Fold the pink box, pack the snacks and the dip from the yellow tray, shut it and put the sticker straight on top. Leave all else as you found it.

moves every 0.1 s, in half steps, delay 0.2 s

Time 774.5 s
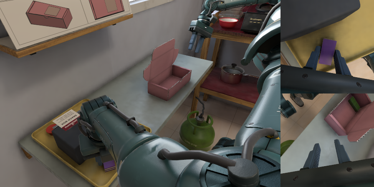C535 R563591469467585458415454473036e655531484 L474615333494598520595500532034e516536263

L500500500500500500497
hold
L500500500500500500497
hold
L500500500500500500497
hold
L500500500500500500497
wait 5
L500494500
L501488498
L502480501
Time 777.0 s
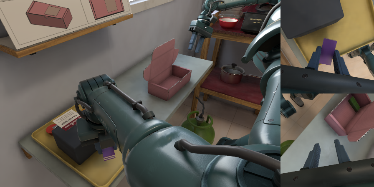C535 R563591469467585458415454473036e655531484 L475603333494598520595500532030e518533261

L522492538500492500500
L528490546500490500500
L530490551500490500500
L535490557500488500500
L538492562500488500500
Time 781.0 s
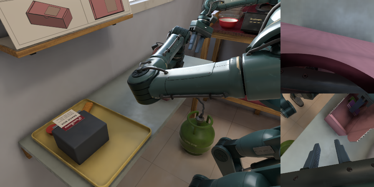C535 R563591469467585458415454473036e655531484 L527611430484598513563500578030e502567355

L500512500
L496506499
L495502496
L494500492
L496500493
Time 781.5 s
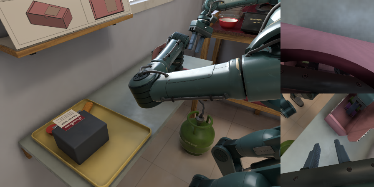C535 R563591469467585458415454474036e655531484 L526616430484598513563500578030e503569354

L495500494
L497500497500500500504
hold
L500500500500500500503
hold
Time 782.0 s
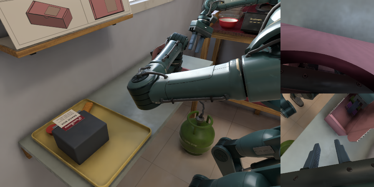C535 R563591469467585458415454474036e655531484 L525616428484598513563500578030e502569352

hold
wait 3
L500492500
L501484498
L503472497
L504462495
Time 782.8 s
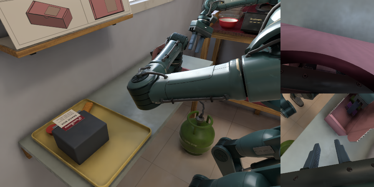C535 R563591469467585458415454473036e655531484 L525615428484598513563500578035e502569353

L506454495e494474506
L506454495
L506456495
L507464496
L506476495
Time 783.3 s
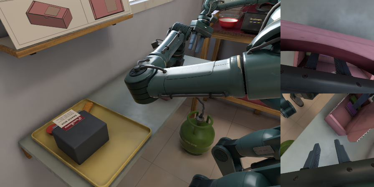C535 R563591469467585458415454473036e655531484 L526606427484598513563500578035e500564353

L502486492
L490494478499504502500
L476498463499510502504
L457500447499514502500
L445502435501518502500
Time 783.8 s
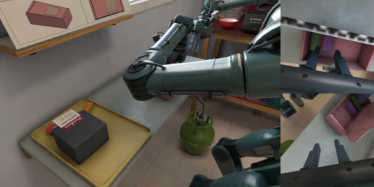C535 R563591469467585458415454474036e655531484 L527599425484598513563500578035e499562352

L436502428503522503500
L432504427503524505500
L430504427501526504500
L430504428501526504503e492476389
L431504433502526507500
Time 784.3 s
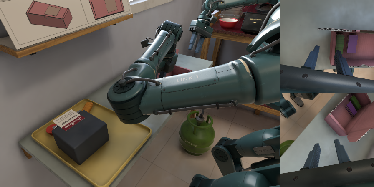C535 R563591469467585458415454473036e655531484 L512600407484597518576501565039e492561329

L430506441502526507503
L425510450501528509500
L417512458503530511504
L412510465504532514500
L413510471504534516500
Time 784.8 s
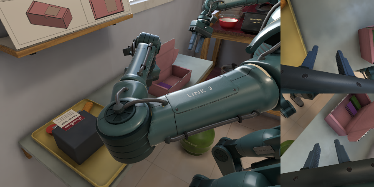C535 R563591469467585458415454474036e655531484 L493601390483596524590505544045e493556303

L420510480504532514500
L428510489502528513500
L435512495500524513500
L437512502501522511504
L438512506501522511500
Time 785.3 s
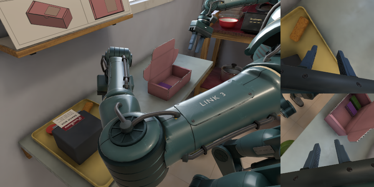C535 R563591469467585458415454474036e655531484 L471604383480592532597515517049e496553292

L439510509501522511497
L445508510499518510500
L451506510499516510500
L464504510500512508500
L475504505501508504500
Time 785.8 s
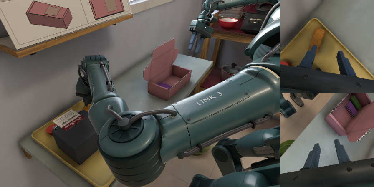C535 R563591469467585458415454473036e655531484 L455607385478590537597524498050e495555295

L487502502
hold
hold
hold
L498502501499500498500
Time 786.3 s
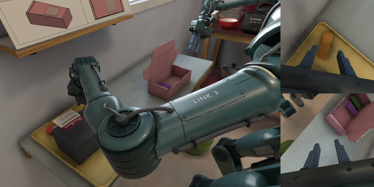C535 R563591469467585458415454473036e655531484 L449608386477590538596528492050e494555298

L494504505495500494500
L492508506493500489500
L491510508490500486500
L489512507488500484500
L492512506490500484500
L494514505490500486500
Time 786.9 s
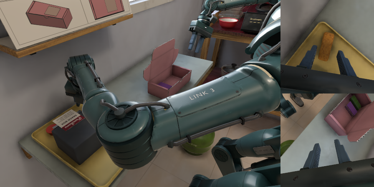C535 R563591469467585458415454473036e655531484 L448609387484593534597521490050e493556303

L497514503491500489500e494496534
L499516504491500487500
L499514502491498487503
L500514500493500489500
L499510502494500492497
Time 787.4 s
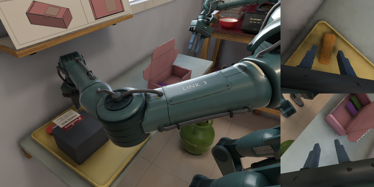C535 R563591469467585458415454473036e655530484 L446613388496597525599507489050e491556314

L499506502
L498504501498500499496
L498502499498500499500
L500500500500500500497
L500498500500500500500
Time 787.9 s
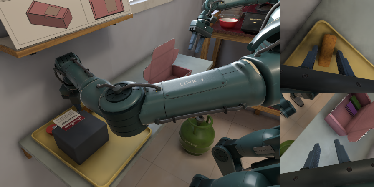C535 R563591469467585458415454473036e655531484 L446615389502598521599500489045e491557319

L501500498500500500497
L500500500
L500500500500500500497
hold
L500500500500500500496
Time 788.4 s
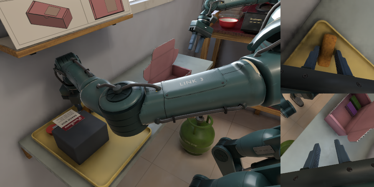C535 R563591469467585458415454473036e655531484 L446615388503598520599500489039e491557319

hold
L500500500500500500497
hold
L500500500500500500497
hold
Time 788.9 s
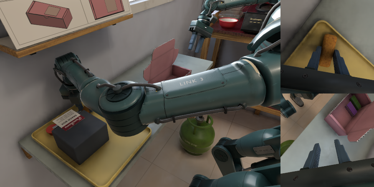C535 R563591469467585458415454473036e655531484 L446615389503598520599500489030e491557319

L500500500500500500497
hold
L500500500500500500497
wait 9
L500500500500500500497
hold
L500500500500500500497
L500500500500500500497
L500500500500500500497
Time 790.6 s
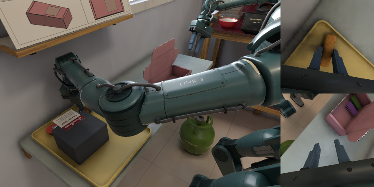C535 R563591469467585458415454473036e655531484 L446615389503598520599500489025e491557319

L500498500501500502497
L501494498503500505497
L501490498504500507500
L501486498508500509500
L501484496509500511500
L502484492509500513500
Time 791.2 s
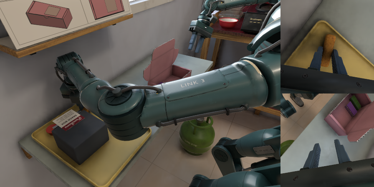C535 R563591469467585458415454473036e655531484 L446614388499598522599503489023e491556317

L504484493509500511500
L506484495509498511500
L508484494509498513500
L514486494510498514500
L518486495510498514500
